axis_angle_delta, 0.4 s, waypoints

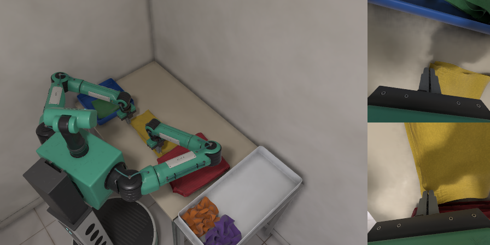R 438 -113 32, -3 -11 -99, 97 -25 0, 2. L 513 176 29, 0 0 -100, 97 -25 0, 2. Base. Camera -299 -758 1543, 52 33 -79, 54 -84 0

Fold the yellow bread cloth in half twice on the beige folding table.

right position: -0.1 0.0 -0.4; gripper: 0.4
left position: -0.2 0.1 -0.3; rotation: 0.88 -0.29 0.37 0.1; gripper: 0.0
base: 0.0 0.0 0.0
